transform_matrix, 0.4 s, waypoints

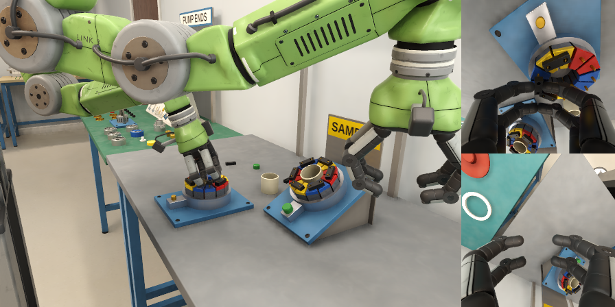R 391 -464 1082, 11 8 -99, -64 77 -1, 40, tips 18 -28 131, 18 28 131, -18 27 130, -18 -27 130. L 335 -40 957, 32 -19 -93, 50 87 0, 8, tips 19 12 131, 18 -12 130, -18 -6 130, -18 6 130. Base. Camera 13 -710 1263, 46 83 -31, 87 -49 -1
right matrix: -0.758 -0.643 0.109 0.391 -0.637 0.766 0.083 -0.464 -0.137 -0.006 -0.991 1.082; gripper: 0.040; thumb: 0.018 -0.028 0.131; index: 0.018 0.028 0.131; middle: -0.018 0.027 0.130; ring: -0.018 -0.027 0.130
left matrix: -0.805 0.497 0.324 0.335 0.461 0.868 -0.188 -0.040 -0.374 -0.002 -0.927 0.957; gripper: 0.008; thumb: 0.019 0.012 0.131; index: 0.018 -0.012 0.130; middle: -0.018 -0.006 0.130; ring: -0.018 0.006 0.130
base: 0.000 0.000 0.000

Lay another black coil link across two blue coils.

right matrix: -0.758 -0.643 0.109 0.391 -0.638 0.766 0.083 -0.464 -0.136 -0.007 -0.991 1.082; index: 0.018 0.029 0.131
left matrix: -0.805 0.498 0.323 0.334 0.461 0.867 -0.188 -0.040 -0.374 -0.002 -0.927 0.949; gripper: 0.000; thumb: 0.019 0.010 0.129; index: 0.018 -0.009 0.129; middle: -0.018 -0.004 0.129; ring: -0.018 0.004 0.129
